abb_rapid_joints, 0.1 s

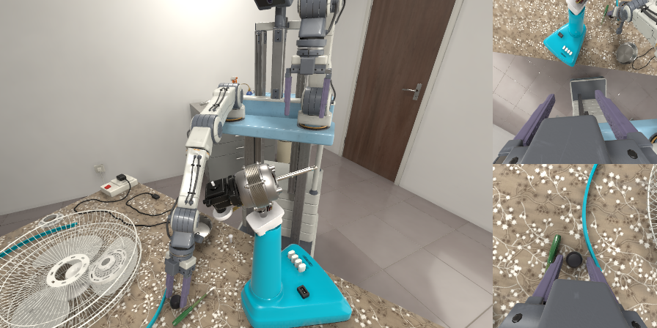R joints -10 91 43 -15 28 32, 915 -99 22, 34 -6 -94, -17 -98 0, 46. L joints -2 -1 108 0 73 2, 598 176 506, 0 0 -100, 0 -100 0, 80. Torso joints 830. Camera 1220 239 666, -83 -31 -46, -34 94 -2
T_ROB_R: MoveAbsJ [-10.2,91.3,42.7,-14.6,27.9,32.0], vmax, fine, tool0;
T_ROB_R: g_MoveTo 46.4;
T_ROB_L: MoveAbsJ [-1.7,-1.2,108.1,0.0,73.1,1.7], vmax, fine, tool0;
T_ROB_L: g_MoveTo 80.0;
Set_torso [830.4];

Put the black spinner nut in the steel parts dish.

T_ROB_R: MoveAbsJ [-10.2,91.4,42.5,-14.5,27.9,32.0], vmax, fine, tool0;
T_ROB_R: g_MoveTo 6.4;
